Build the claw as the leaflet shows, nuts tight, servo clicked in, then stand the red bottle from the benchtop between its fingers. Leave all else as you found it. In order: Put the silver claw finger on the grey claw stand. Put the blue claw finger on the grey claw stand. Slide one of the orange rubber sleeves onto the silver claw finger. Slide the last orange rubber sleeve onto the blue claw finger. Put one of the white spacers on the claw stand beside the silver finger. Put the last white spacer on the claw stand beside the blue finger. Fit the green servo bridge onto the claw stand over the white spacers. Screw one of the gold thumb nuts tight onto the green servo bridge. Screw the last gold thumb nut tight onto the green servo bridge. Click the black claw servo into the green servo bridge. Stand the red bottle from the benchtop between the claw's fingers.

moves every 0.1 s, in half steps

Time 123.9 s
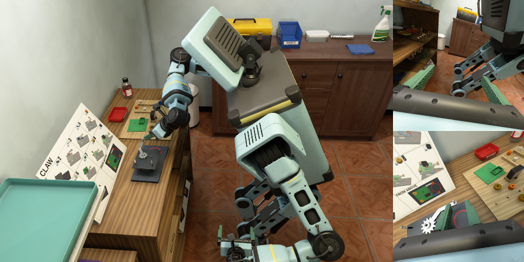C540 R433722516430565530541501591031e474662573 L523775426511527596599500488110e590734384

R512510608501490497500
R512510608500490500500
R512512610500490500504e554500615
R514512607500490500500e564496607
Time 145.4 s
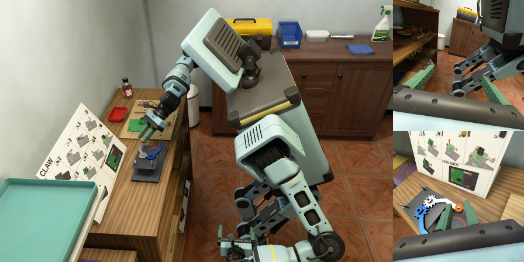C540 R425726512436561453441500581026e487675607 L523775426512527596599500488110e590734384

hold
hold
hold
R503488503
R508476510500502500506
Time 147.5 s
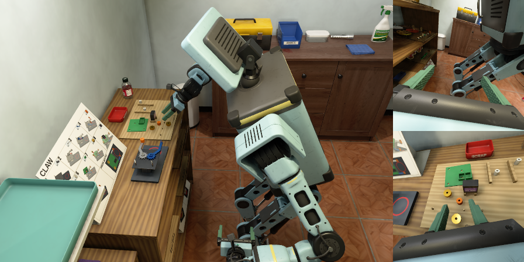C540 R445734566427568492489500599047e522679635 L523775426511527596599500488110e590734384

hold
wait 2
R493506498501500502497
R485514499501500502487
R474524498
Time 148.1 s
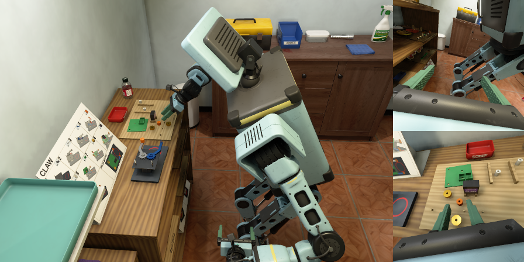C540 R443736565427568493489499599034e521680634 L523775426511527596599500488110e590734384

R468530498
R472528497
R483524499
R491518499499500503500e490502495
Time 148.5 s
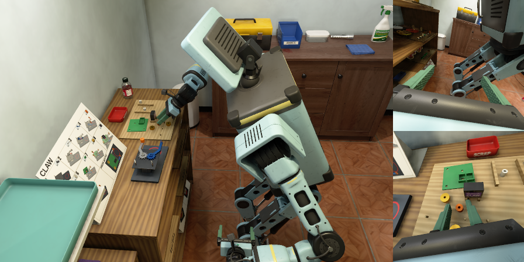C540 R437741565427568493489499599034e516682632 L523775426512527596599500488110e590734384

R494516500499500503503
R496508499500500500500
R500502500500500500495
R500500500500500500500
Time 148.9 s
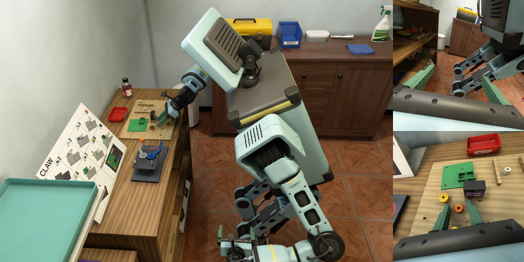C540 R436744565426567492489500599037e515682631 L523775426511527596599500488110e590734384

R500500500500500500471
hold
R500500500
hold
hold
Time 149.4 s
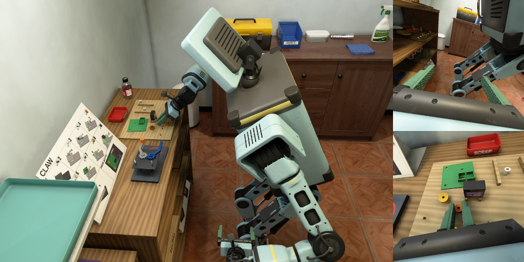C540 R436744565426567492489500599016e515682631 L523775426512527596599500488110e590734384

hold
R500488500
R501476497
R503462484500498500500
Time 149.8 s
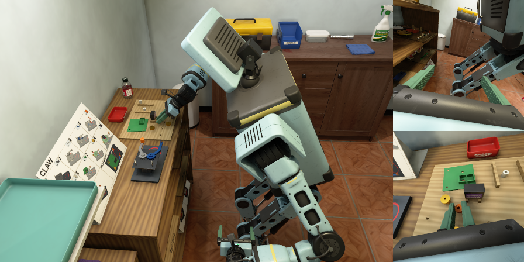C540 R437740564426567492489500599016e516681632 L523775426512527596599500488110e590734384

R507454468
R514456441500494500500
R521464417500492500500e448482469
R524468406500492500500e433480455
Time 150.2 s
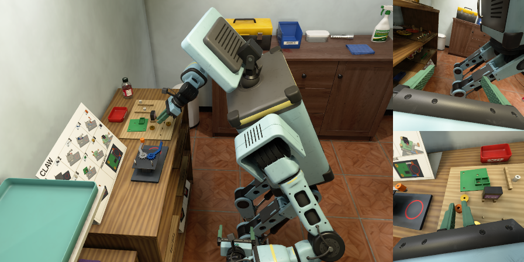C540 R440732553427567489485500599016e509678628 L523775426512527596599500488110e590734384

R523468404500492500500e431482449
R524470406500492500500e433488444
R522470407500490500500e435484437
R523472404500490500500e435482429
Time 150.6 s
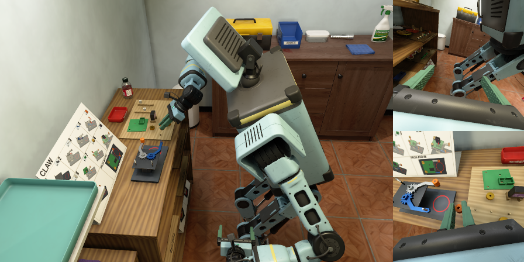C540 R446725529428567484478500598016e494674616 L523775426512527596599499488110e590734384

R524470406498492501500e439480423
R523472415498492501500
R517478429500492500500
R510492455
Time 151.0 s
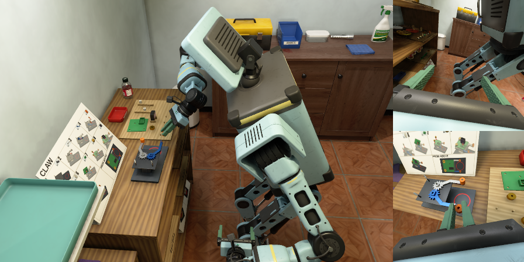C540 R450719512428567480473500596016e483671600 L523775426512527596599500488110e590734384

R504506480
R501508496
hold
hold
hold
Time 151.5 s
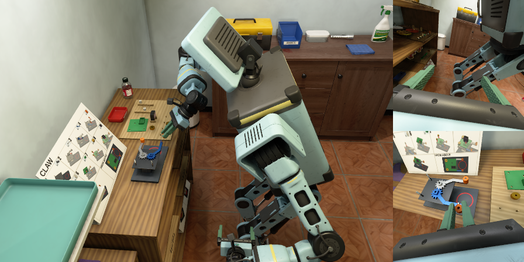C540 R450720511428567480473500596016e482672598 L523775426511527596599500488110e590734384

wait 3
R497502499
R491502497
R484504495
R480506492e496496493
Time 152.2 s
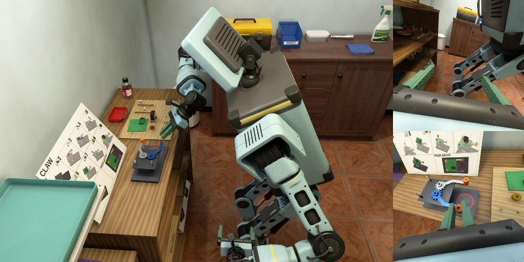C540 R449721510428567480473500596016e481672597 L523775426511527596599500488110e590734384

R483504493
R490502495
R495500497
hold
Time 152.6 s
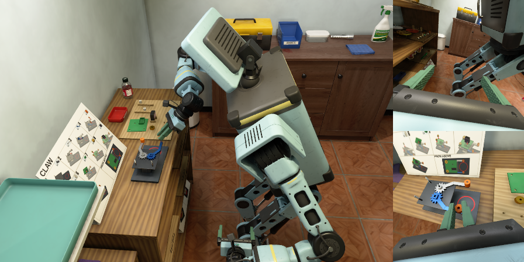C540 R446722509429567480473500596016e481672596 L523775426511527596599500488110e590734384

R500502500499500498500
R500506500
R500506500
R500506500
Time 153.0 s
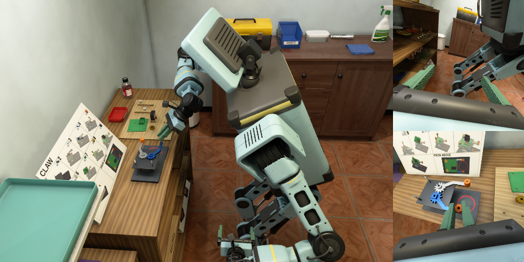C540 R446722509429567479473501596016e481672596 L523775426512527596599500488110e590734384

hold
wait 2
R501500502
R502500499
hold
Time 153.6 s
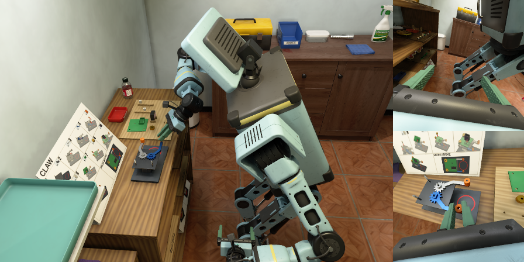C540 R446723509429567479473501596016e481673596 L523775426511527596599500488110e590734384

R499500498
hold
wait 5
R501508502
R501514502
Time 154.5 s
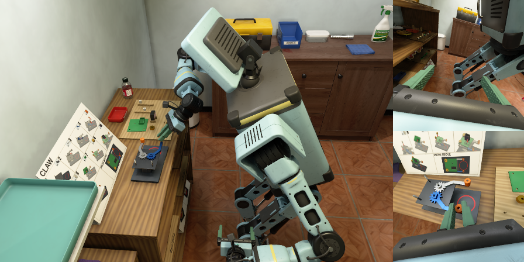C540 R446723509429567479473501596016e480673596 L523775426511527596599500488110e590734384

R500516500
R500514500
R500510500
hold
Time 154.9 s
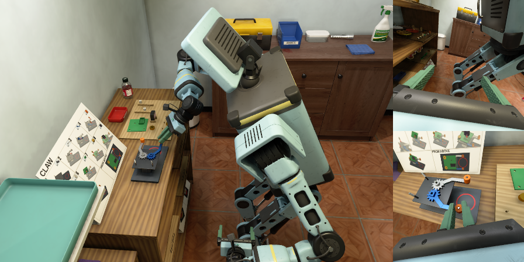C540 R446726509429567479473501596016e480675596 L523775426511527596599500488110e590734384

hold
hold
R500498500500500500515
R500498500500500500511
R500500500
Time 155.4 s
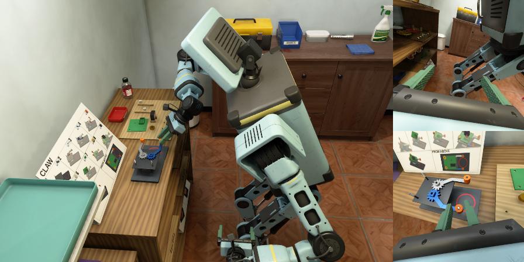C540 R446726509429567479473501596028e480675596 L523775426511527596599500488110e590734384

hold
hold
hold
R503490501
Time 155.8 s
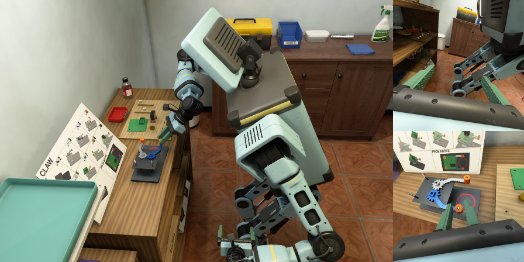C540 R446726509429567479473501596027e480675596 L523775426511527596599500488110e590734384

R506478504
R504468518501506502500e507476508
R497466535501516502503e510474518
R479482564501530502500e514488525
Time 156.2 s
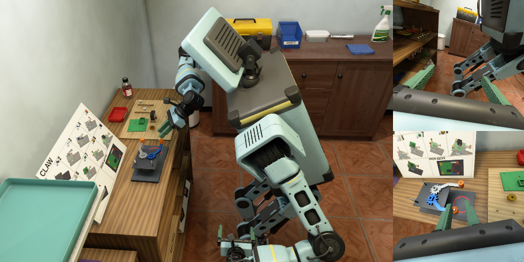C540 R446720515427567485480500598030e482671598 L523775426511527596599500488110e590734384

R464504590501544502500e516502529
R455514601503550501500e514510525
R455516601503550503503e513510521
R458518602503550503500e513510519
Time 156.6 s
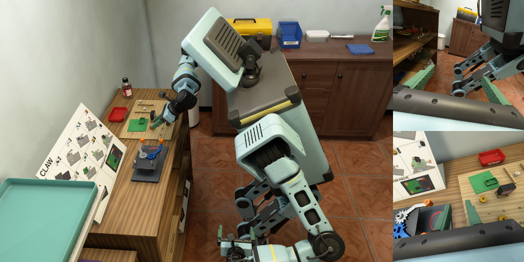C540 R436723536426565513517499599033e485673604 L523775426511527596599500488110e590734384

R459518602503550501500e510512518
R459516602503550501500e509514516
R459514602503548503504e508512510
R459512600503548503500e507510508
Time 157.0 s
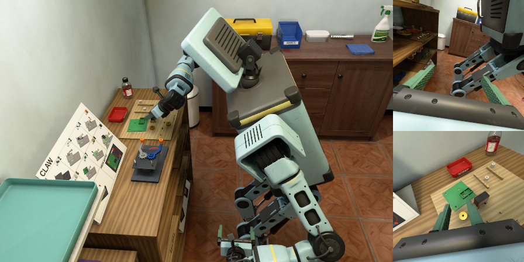C540 R427726559435564541552498586037e488675608 L523775426511527596599500488110e590734384

R463518598503550503500e504514505
R463516598503550503500e500512500
R463518598503550503504e497514497
R464514598503550503500e493514492
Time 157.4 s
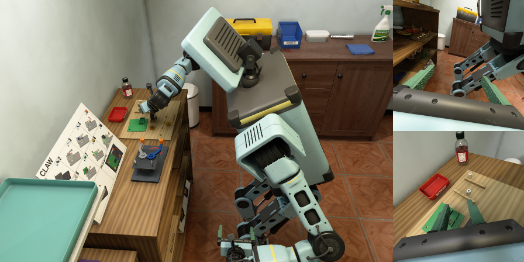C540 R419730581454562563580499560041e488678608 L523775426511527596599500488110e590734384

R466514595503548503500e489514487
R464514596503548503500e488514483
R465514593503548503503
R467514586503544501500
